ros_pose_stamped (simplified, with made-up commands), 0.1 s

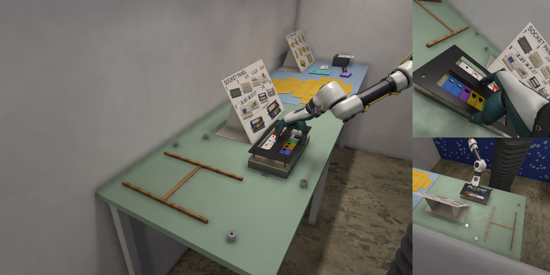R 322 -520 84, 0 -3 -100, 81 -59 2, 82, tips 15 1 124, 23 98 126, 6 98 125, -10 43 56, -22 42 51. Base. Camera 667 354 599, -2 -87 -48, -100 5 -4
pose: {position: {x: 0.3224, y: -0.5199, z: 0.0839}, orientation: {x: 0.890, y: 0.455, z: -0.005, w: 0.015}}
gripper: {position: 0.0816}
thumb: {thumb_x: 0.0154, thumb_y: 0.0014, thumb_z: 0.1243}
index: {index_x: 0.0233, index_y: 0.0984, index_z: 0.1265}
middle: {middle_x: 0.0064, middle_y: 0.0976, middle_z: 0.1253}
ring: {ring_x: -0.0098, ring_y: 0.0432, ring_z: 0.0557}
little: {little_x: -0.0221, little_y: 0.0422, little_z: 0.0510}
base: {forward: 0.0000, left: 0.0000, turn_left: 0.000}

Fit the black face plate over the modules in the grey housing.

pose: {position: {x: 0.3195, y: -0.5244, z: 0.0754}, orientation: {x: 0.890, y: 0.455, z: -0.005, w: 0.016}}
gripper: {position: 0.0666}
thumb: {thumb_x: 0.0161, thumb_y: 0.0337, thumb_z: 0.1221}
index: {index_x: 0.0223, index_y: 0.0861, index_z: 0.1287}
middle: {middle_x: 0.0056, middle_y: 0.0794, middle_z: 0.1243}
ring: {ring_x: -0.0099, ring_y: 0.0434, ring_z: 0.0555}
little: {little_x: -0.0215, little_y: 0.0413, little_z: 0.0507}
base: {forward: 0.0000, left: 0.0001, turn_left: -0.001}
